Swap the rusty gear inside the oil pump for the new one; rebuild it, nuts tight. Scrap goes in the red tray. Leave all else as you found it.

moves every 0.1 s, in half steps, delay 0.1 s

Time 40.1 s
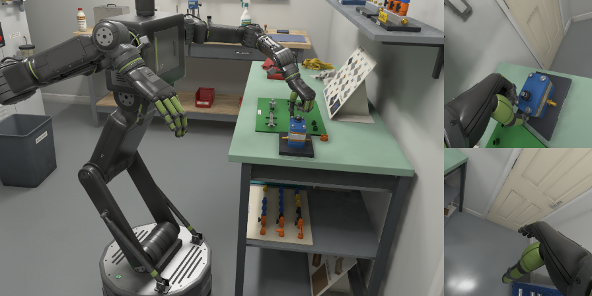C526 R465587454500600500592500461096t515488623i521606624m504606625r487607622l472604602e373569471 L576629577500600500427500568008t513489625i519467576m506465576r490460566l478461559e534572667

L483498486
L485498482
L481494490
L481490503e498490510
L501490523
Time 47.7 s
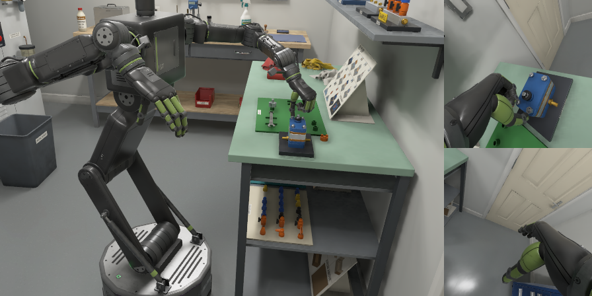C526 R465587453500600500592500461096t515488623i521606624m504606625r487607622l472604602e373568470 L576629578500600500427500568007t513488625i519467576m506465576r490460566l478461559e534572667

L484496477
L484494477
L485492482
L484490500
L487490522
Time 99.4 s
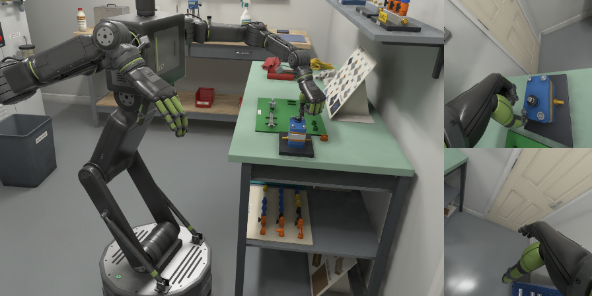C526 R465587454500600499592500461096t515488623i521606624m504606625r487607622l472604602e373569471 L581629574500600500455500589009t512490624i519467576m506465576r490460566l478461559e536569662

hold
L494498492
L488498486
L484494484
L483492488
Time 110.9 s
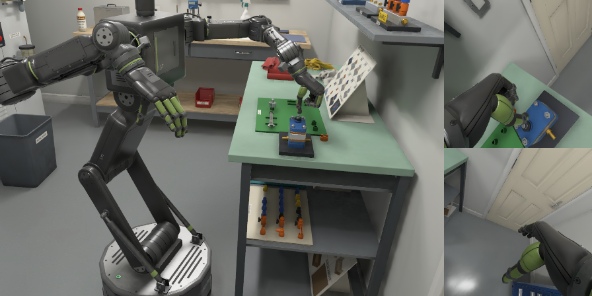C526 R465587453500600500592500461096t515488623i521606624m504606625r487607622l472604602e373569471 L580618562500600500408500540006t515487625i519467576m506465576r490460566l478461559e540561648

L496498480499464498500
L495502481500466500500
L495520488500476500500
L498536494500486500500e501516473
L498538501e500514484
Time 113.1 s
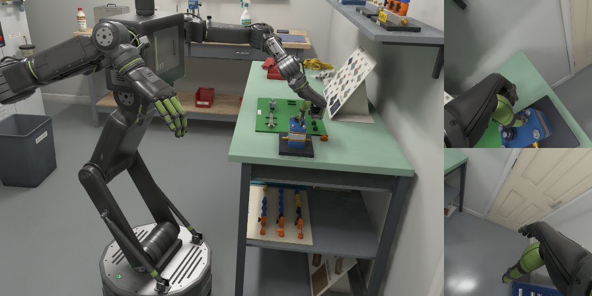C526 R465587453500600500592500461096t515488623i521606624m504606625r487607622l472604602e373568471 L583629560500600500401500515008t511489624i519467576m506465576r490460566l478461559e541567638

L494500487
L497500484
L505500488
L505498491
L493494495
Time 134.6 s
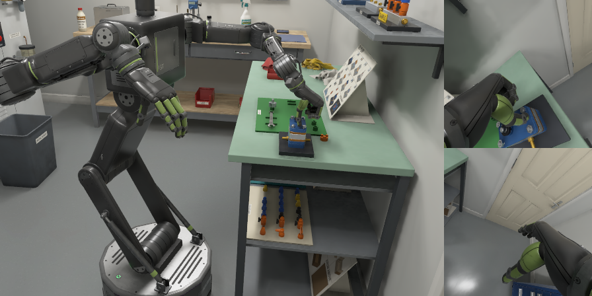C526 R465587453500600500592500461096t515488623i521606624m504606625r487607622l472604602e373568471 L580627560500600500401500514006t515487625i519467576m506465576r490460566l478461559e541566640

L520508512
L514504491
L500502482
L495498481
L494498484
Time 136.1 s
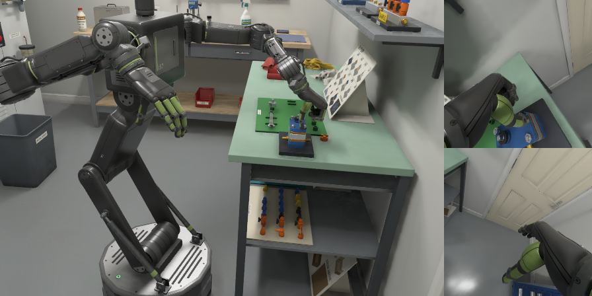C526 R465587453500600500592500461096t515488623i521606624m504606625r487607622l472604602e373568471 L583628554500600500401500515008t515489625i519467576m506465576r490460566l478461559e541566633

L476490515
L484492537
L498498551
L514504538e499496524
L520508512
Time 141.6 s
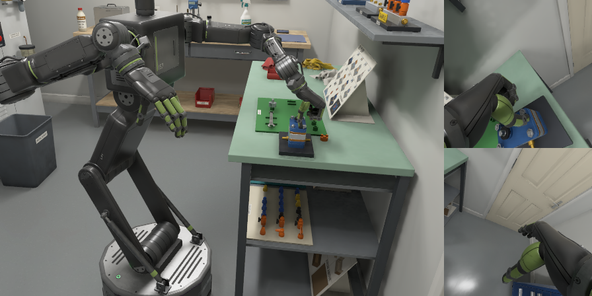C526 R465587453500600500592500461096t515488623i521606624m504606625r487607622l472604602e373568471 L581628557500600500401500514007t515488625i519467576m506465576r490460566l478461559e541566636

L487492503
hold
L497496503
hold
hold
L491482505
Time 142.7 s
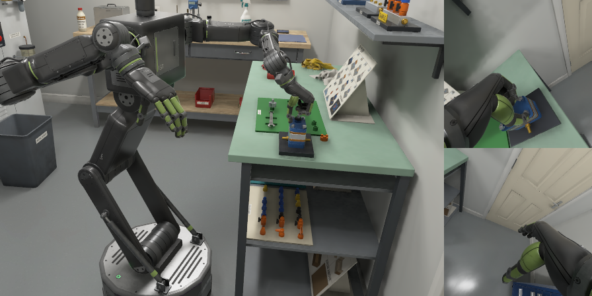C526 R465587453500600500592500461096t515488623i521606624m504606625r487607622l472604602e373569471 L570625558500600500401500515006t515487625i519467576m506465576r490460566l478461559e541564639

L500512503
hold
L498500501
L497498503500498500500
L497498503
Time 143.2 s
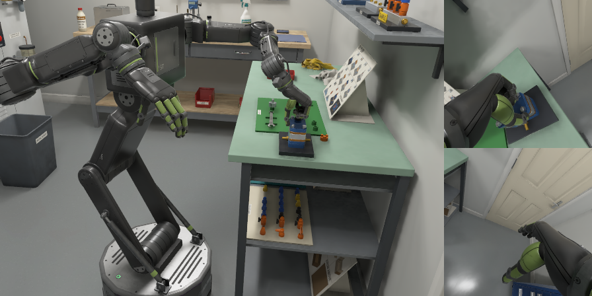C526 R465587453500600500592500461096t515488623i521606624m504606625r487607622l472604602e373568471 L570628559500600500401500514006t515487625i519467576m506465576r490460566l478461559e541565639

L500498503500500500500
L500498503
hold
hold
L505500519
L513500531
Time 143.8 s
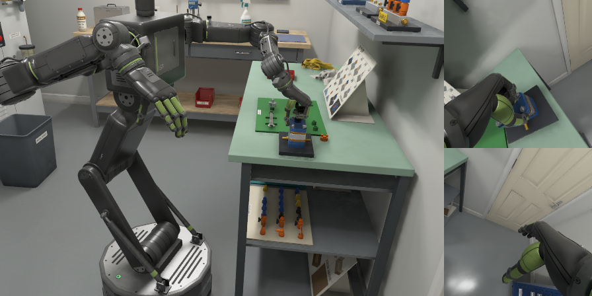C526 R465587453500600500592500461096t515488623i521606624m504606625r487607622l472604602e373568471 L570628559500600500401500514006t515487625i519467576m506465576r490460566l478461559e541565639

L521504519
L524508501
L510506494
L496500493
L492500494
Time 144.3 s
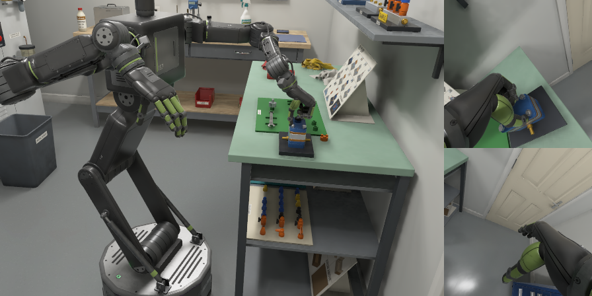C526 R465587453500600500592500461096t515488623i521606624m504606625r487607622l472604602e373568471 L574629561500600500401500514009t512490624i519467576m506465576r490460566l478461559e541566641

L492500491
L495498488
L500498487
L505498488
L507496489
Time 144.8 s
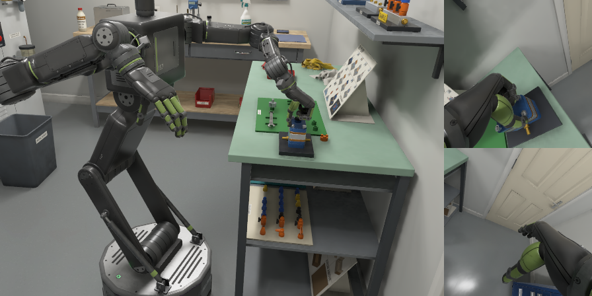C526 R465587453500600500592500461096t515488623i521606624m504606625r487607622l472604602e373568470 L573629558500600500401500514012t511493624i519467576m506465576r490460566l478461559e541567638

L493492495
L481490503
L486492524e500492518
L498496541e498490533
L513502528
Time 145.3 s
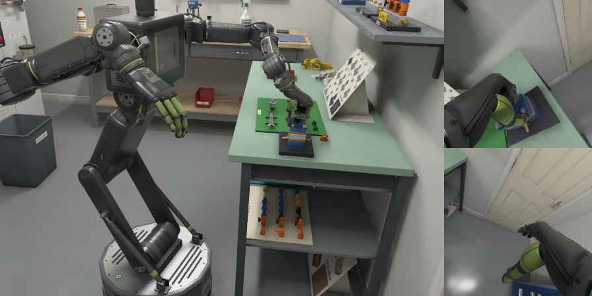C526 R465587453500600500592500461096t515488623i521606624m504606625r487607622l472604602e373568470 L571628560500600500401500514006t515487625i519467576m506465576r490460566l478461559e541566639

L522506505
L512506493
L496500493
L491500492
L492500491
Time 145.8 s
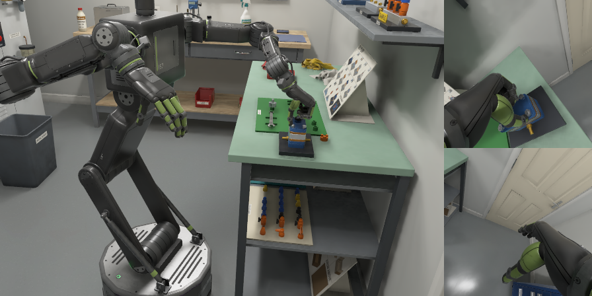C526 R465587453500600500592500461096t515488623i521606624m504606625r487607622l472604602e373568471 L573629561500600500401500514009t512490624i519467576m506465576r490460566l478461559e541566640

L497498490
L500498487
L504498486
L505498488
L495494494
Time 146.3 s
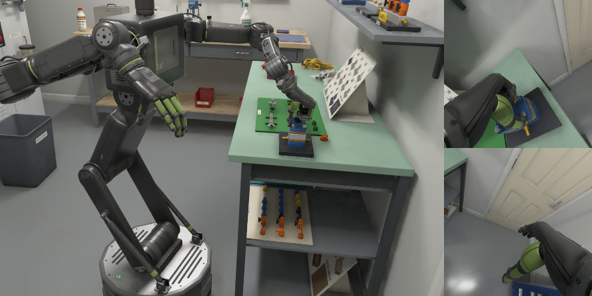C526 R465587453500600500592500461096t515488623i521606624m504606625r487607622l472604602e373568471 L573629558500600500401500514013t512494624i519467576m506465576r490460566l478461559e541566637

L481490503
L484490524
L498496541
L514502530
L522506505
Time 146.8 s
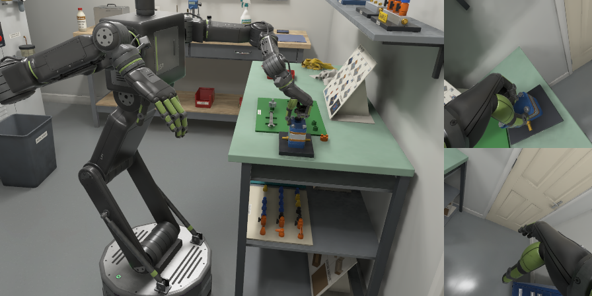C526 R465587453500600500592500461096t515488623i521606624m504606625r487607622l472604602e373568471 L572628562500600500401500514006t515487625i519467576m506465576r490460566l478461559e541566642

L512506493e501498489
L495502491
L491500492
L492500491
L497498490
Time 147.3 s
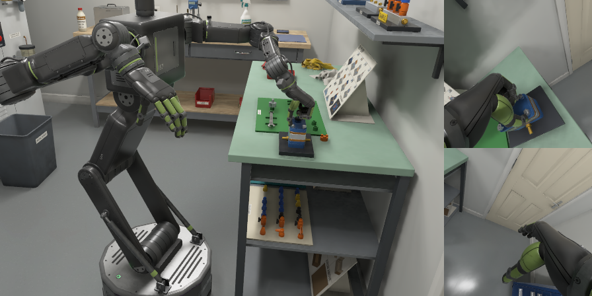C526 R465587453500600500592500461096t515488623i521606624m504606625r487607622l472604602e373568470 L573629560500600500401500514009t511490624i519467576m506465576r490460566l478461559e541566640

L500498487
L504498486
L505496488
L495492494
L481488503
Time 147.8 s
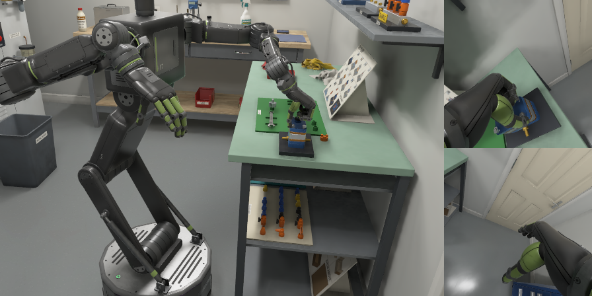C526 R465587453500600500592500461096t515488623i521606624m504606625r487607622l472604602e373568470 L572629557500600500401500514010t514491625i519467576m506465576r490460566l478461559e541566637

L485490523
L496494539
L512500529
L519506505
L509506489
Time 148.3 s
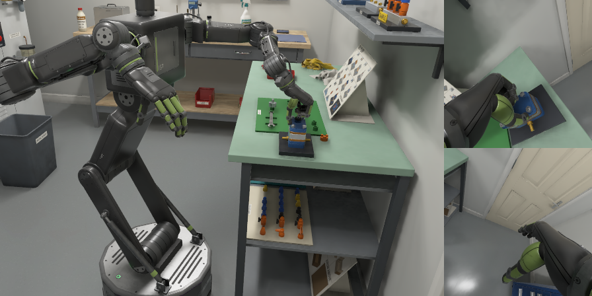C526 R465586454500600499592500461096t515488623i521606624m504606625r487607622l472604602e373568471 L573629562500600500401500514007t515488625i519467576m506465576r490460566l478461559e541566642

L496502483e500496482
L495500481
L499498480
L490494488
L479488497
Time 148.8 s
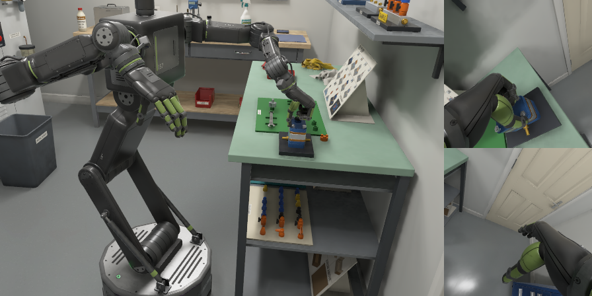C526 R465587453500600500592500461096t515488623i521606624m504606625r487607622l472604602e373568471 L572629558500600500401500514011t512492624i519467576m506465576r490460566l478461559e541566638

L480490507
L487494513
hold
L498498507
hold
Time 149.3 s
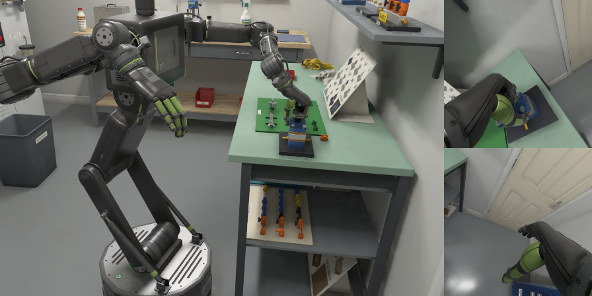C526 R465587453500600500592500461096t515488623i521606624m504606625r487607622l472604602e373568471 L569627559500600500401500514006t515487625i519467576m506465576r490460566l478461559e541565639

hold
hold
hold
L507498518
L513500528
L519504520
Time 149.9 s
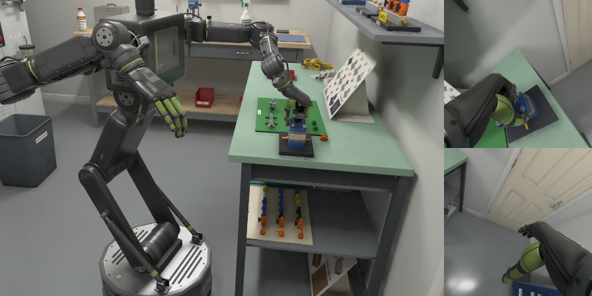C526 R465587453500600500592500461096t515488623i521606624m504606625r487607622l472604602e373568471 L571628561500600500401500514006t515487625i519467576m506465576r490460566l478461559e541566642

L520506502
L509504489
L494500484
L495500481
L499500480
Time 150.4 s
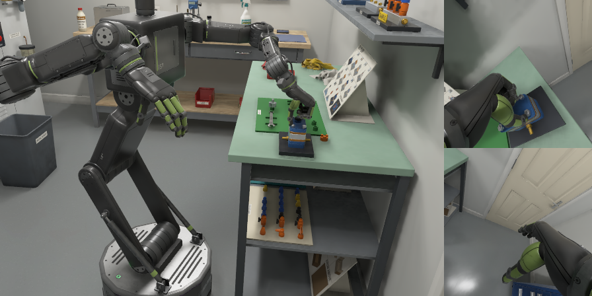C526 R465587453500600500592500461096t515488623i521606624m504606625r487607622l472604602e373568471 L573629560500600500401500514008t510489624i519467576m506465576r490460566l478461559e541566640

L493496485e502490483
L485492497e500490497
L487492522
L499494540
L513504531
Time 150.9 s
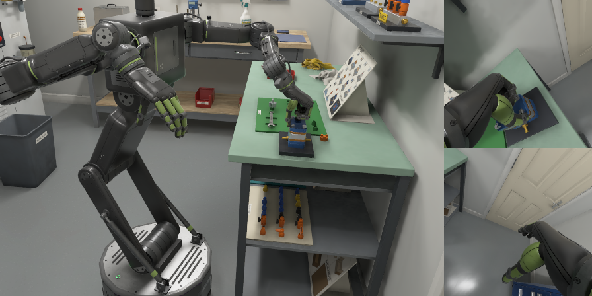C526 R465587453500600500592500461096t515488623i521606624m504606625r487607622l472604602e373568471 L571628560500600500401500514006t515487625i519467576m506465576r490460566l478461559e541565641

L518504506
L508502488
L495500481
L495500481
L499498480
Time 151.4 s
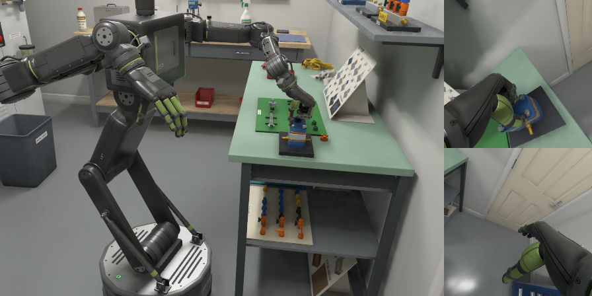C526 R465587453500600500592500461096t515488623i521606624m504606625r487607622l472604602e373568471 L573629560500600500401500514008t509489624i519467576m506465576r490460566l478461559e541566639

L490496485
L483492496
L488494520
L499496540e500490534
Re502506499 L513502531
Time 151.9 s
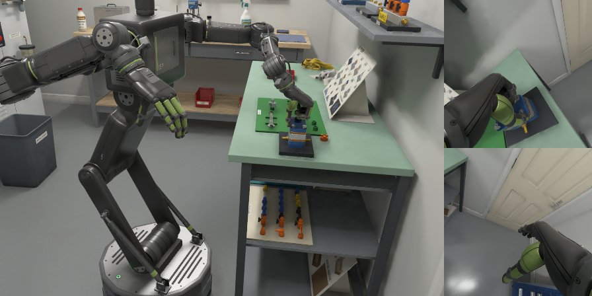C526 R465587453500600500592500461096t515488623i521606624m504606625r487607622l472604602e373568471 L571628558500600500401500514007t515488625i519467576m506465576r490460566l478461559e541566639

L516504507
L509500489
L496504483
L496500480
L499500480
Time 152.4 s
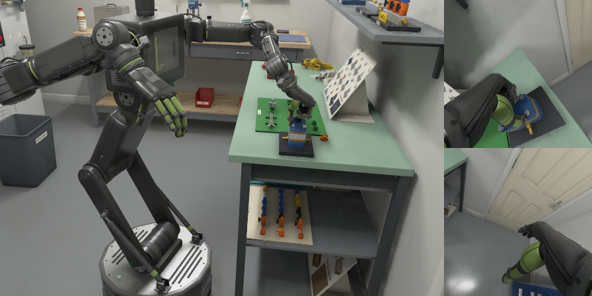C526 R465587453500600500592500461096t515488623i521606624m504606625r487607622l472604602e373569470 L573629560500600500401500514008t510489624i519467576m506465576r490460566l478461559e541565640

L491496486
L482492497
L488492520
L499496540
L512502529
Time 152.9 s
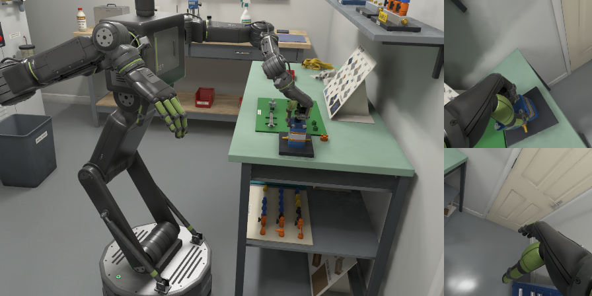C526 R465587453500600500592500461096t515488623i521606624m504606625r487607622l472604602e373569470 L571628559500600500401500514007t515488625i519467576m506465576r490460566l478461559e541565639

L518506506
L509504489
L496500483
L496498480
L499496480
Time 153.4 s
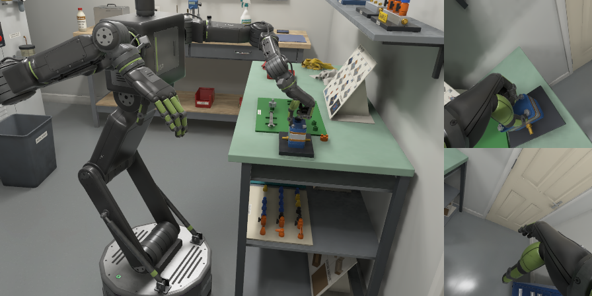C526 R465587453500600500592500461096t515488623i521606624m504606625r487607622l472604602e373569471 L573629561500600500401500514008t510489624i519467576m506465576r490460566l478461559e541566640

L492492484
L483490496
L488492520
L501496541
L513500531
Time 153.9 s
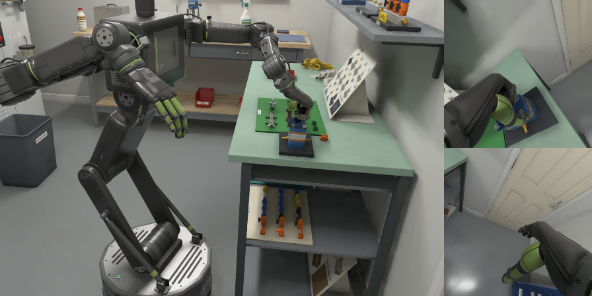C526 R465587453500600500592500461096t515488623i521606624m504606625r487607622l472604602e373569470 L571628558500600500401500514007t515488625i519467576m506465576r490460566l478461559e541566639

L518504506
L508504488
L496502483
L495500481
L499498480e500494479
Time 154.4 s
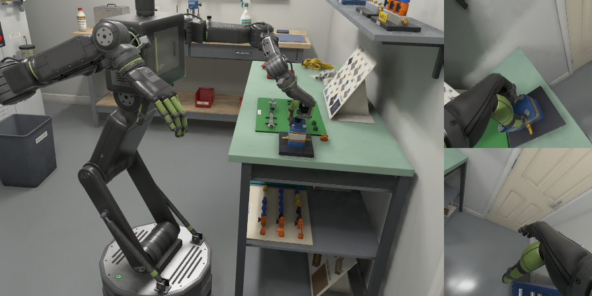C526 R465587453500600500592500461096t515488623i521606624m504606625r487607622l472604602e373569470 L573629560500600500401500514009t509490624i519467576m506465576r490460566l478461559e541566639

L490494485
L483490496
L488494520
L499496540
L513500531
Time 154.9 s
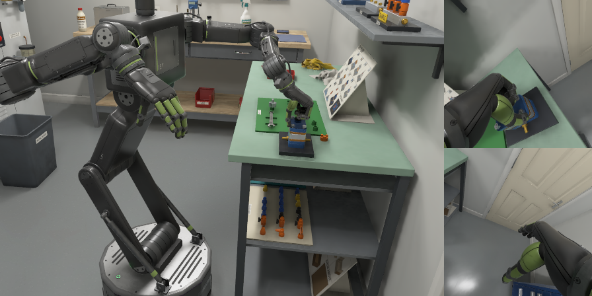C526 R465587453500600500592500461096t515488623i521606624m504606625r487607622l472604602e373568471 L571628558500600500401500514007t515488625i519467576m506465576r490460566l478461559e541565639

L519504507
L509504489
L495502481
L493500480
L498498478
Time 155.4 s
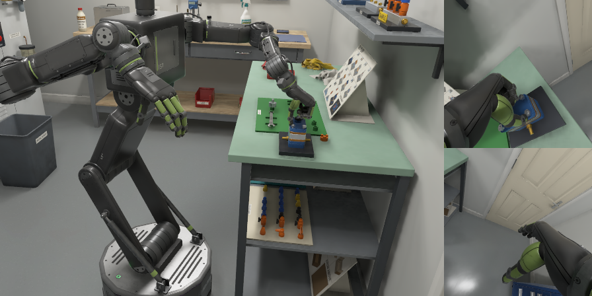C526 R465587453500600500592500461096t515488623i521606624m504606625r487607622l472604602e373568471 L573629561500600500401500514008t510489624i519467576m506465576r490460566l478461559e541566640

L490494485
L482492494
L486494502
hold
hold
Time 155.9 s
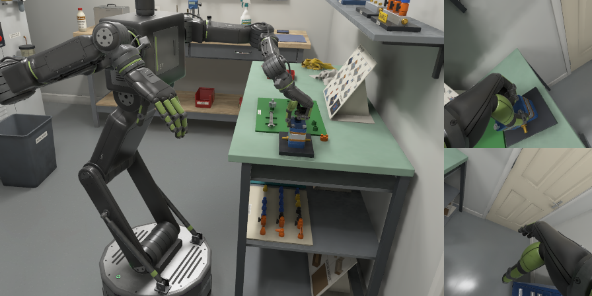C526 R465587453500600500592500461096t515488623i521606624m504606625r487607622l472604602e373568471 L571628557500600500401500514006t515487625i519467576m506465576r490460566l478461559e541566638

hold
L501498523e500494516
L505500540e498492533
L514502530
L519504505
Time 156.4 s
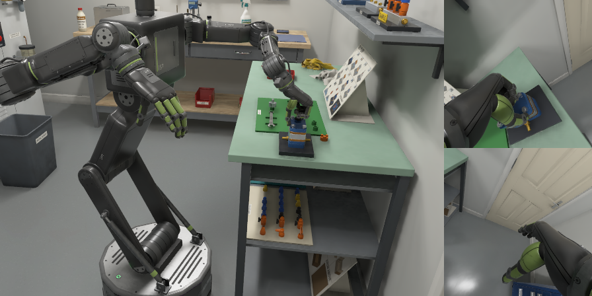C526 R465587453500600500592500461096t515488623i521606624m504606625r487607622l472604602e373568471 L571628562500600500401500514006t515487625i519467576m506465576r490460566l478461559e541565642

L509504489
L496498483
L495498481
L498498478
L492494484
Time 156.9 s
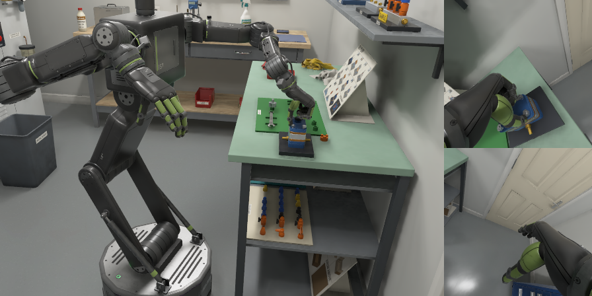C526 R465587453500600500592500461096t515488623i521606624m504606625r487607622l472604602e373568471 L573629559500600501401500514011t509492624i519467576m506465576r490460566l478461559e541566638

L483490496
L488492520
L499496540
L513500531
L518504506
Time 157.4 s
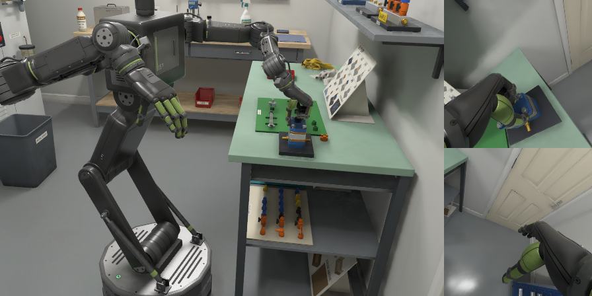C526 R465587453500600500592500461096t515488623i521606624m504606625r487607622l472604602e373568471 L571628561500600500401500514006t515487625i519467576m506465576r490460566l478461559e541566641

L508504488
L495502481e502494480
L495500481e500496479
L499496480
L493492485
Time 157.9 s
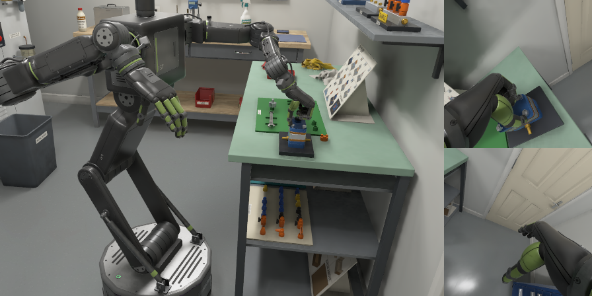C526 R465586453500600500592500461096t515488623i521606624m504606625r487607622l472604602e373568471 L573629559500600501401499514011t510492624i519467576m506465576r490460566l478461559e541566638

L485492497
L487492522
L499496540
L513500528
L518504506
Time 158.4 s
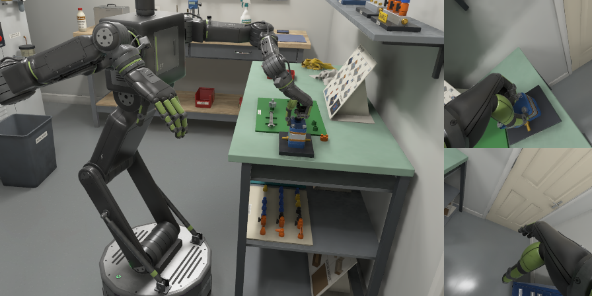C526 R465587453500600500592500461096t515488623i521606624m504606625r487607622l472604602e373568471 L571628561500600500401500514006t515487625i519467576m506465576r490460566l478461559e541565641

L509504489
L496502483
L495500481
L499498480
L493494485
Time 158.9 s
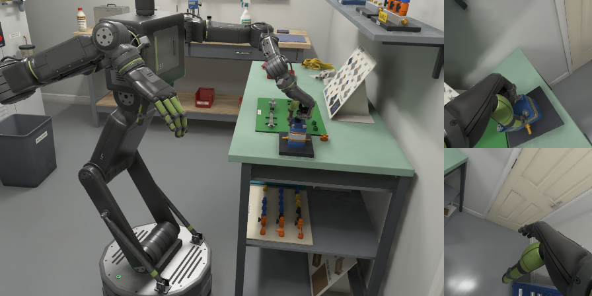C526 R465587453500600500592500461096t515488623i521606624m504606625r487607622l472604602e373568471 L573629559500600500401500514011t509492624i519467576m506465576r490460566l478461559e541567638

L485490497e502490496
Re502502499 L487492522e500488518
L498496541
L513496528
L519510507
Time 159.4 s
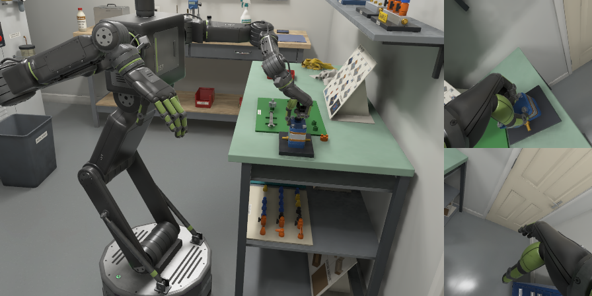C526 R465587453500600500592500461096t515488623i521606624m504606625r487607622l472604602e373568471 L572627562500600500401500514006t515487625i519467576m506465576r490460566l478461559e541565642

L508504488
L495500481
L496498480
L499496480
L490492485
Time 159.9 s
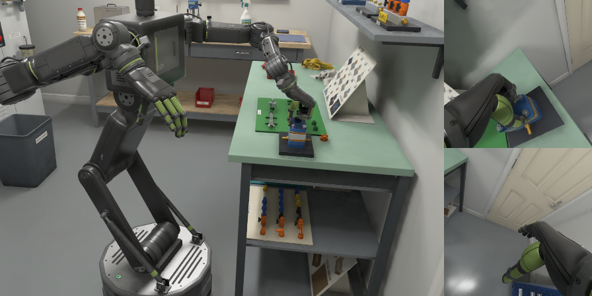C526 R465587453500600500592500461096t515488623i521606624m504606625r487607622l472604602e373568471 L573629559500600501401500514011t509492624i519467576m506465576r490460566l478461559e541566638

L485490497
L490492522
L499496540
L512500529
L518504506
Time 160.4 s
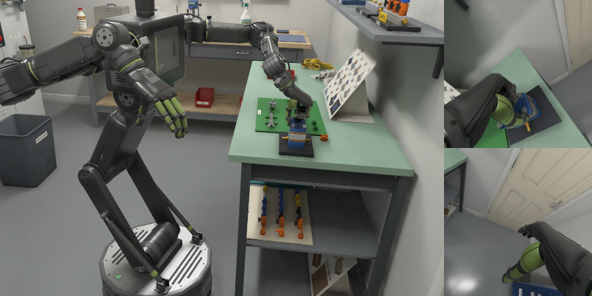C526 R465587453500600500592500461096t515488623i521606624m504606625r487607622l472604602e373568470 L571628561500600500401500514006t515487625i519467576m506465576r490460566l478461559e541566642

L509504489e502494483
L496500483e500496482
L496498480e500500479
L499498480
L492494484
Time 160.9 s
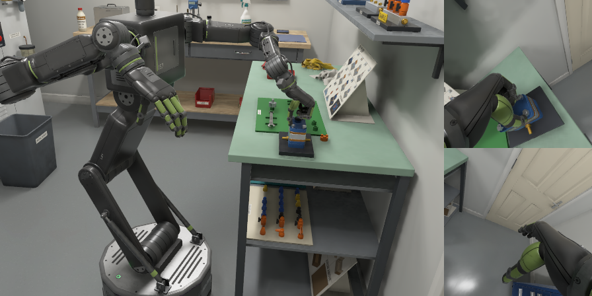C526 R465587453500600500592500461096t515488623i521606624m504606625r487607622l472604602e373568471 L573629559500600501401500514011t509492624i519467576m506465576r490460566l478461559e541566638

L483490496
L488492520
L499496540
L513500531
L518504506
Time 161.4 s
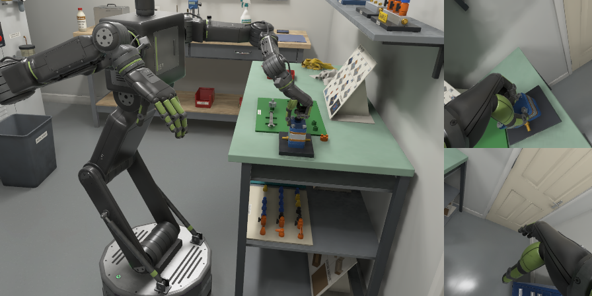C526 R465587453500600500592500461096t515488623i521606624m504606625r487607622l472604602e373568471 L571628561500600500401500514006t515487625i519467576m506465576r490460566l478461559e541565641

L509504489
L495500481
L495498481
L499498480
L493494485
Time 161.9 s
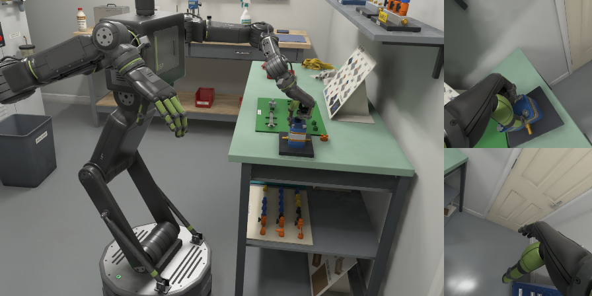C526 R465587453500600500592500461096t515488623i521606624m504606625r487607622l472604602e373568471 L573629559500600500401500514011t509492624i519467576m506465576r490460566l478461559e541566638

L484492493
L484494500
hold
hold
hold
